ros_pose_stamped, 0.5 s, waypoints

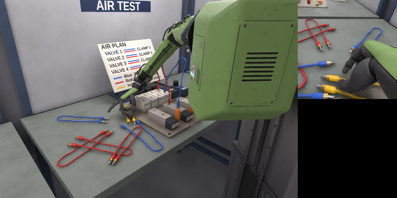R 313 -497 884, -6 44 -90, 99 14 0, 1, tips 20 33 125, 21 64 126, 6 33 91, -17 144 97. Base. Camera 257 429 1361, -5 -92 -39, -100 5 0
pose: {position: {x: 0.3125, y: -0.4966, z: 0.8839}, orientation: {x: -0.639, y: -0.735, z: -0.150, w: 0.171}}
gripper: {position: 0.0009}
thumb: {thumb_x: 0.0199, thumb_y: 0.0325, thumb_z: 0.1249}
index: {index_x: 0.0214, index_y: 0.0636, index_z: 0.1255}
middle: {middle_x: 0.0056, middle_y: 0.0332, middle_z: 0.0913}
ring: {ring_x: -0.0172, ring_y: 0.1445, ring_z: 0.0973}
base: {forward: 0.0000, left: 0.0000, turn_left: 0.000}

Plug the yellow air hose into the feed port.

pose: {position: {x: 0.3154, y: -0.4976, z: 0.8806}, orientation: {x: -0.645, y: -0.732, z: -0.147, w: 0.162}}
thumb: {thumb_x: 0.0200, thumb_y: 0.0323, thumb_z: 0.1249}
index: {index_x: 0.0214, index_y: 0.0637, index_z: 0.1255}
ring: {ring_x: -0.0171, ring_y: 0.1446, ring_z: 0.0971}
